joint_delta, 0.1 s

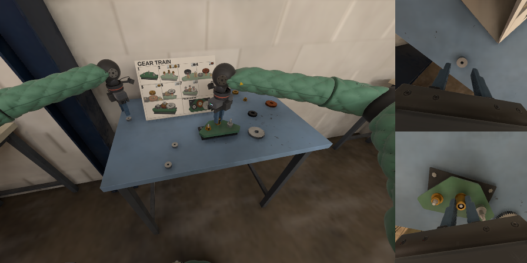R joints 88 38 -86 114 -92 92 32, 692 -71 74, 1 0 -100, 69 -72 0, 19. L joints 81 62 -79 104 86 -93 -4, 762 409 59, 0 0 -100, -71 -71 0, 44. Torso joints 592. Camera 147 6 497, 73 3 -68, 4 -100 0

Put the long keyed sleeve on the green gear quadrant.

R496500498500497498500481
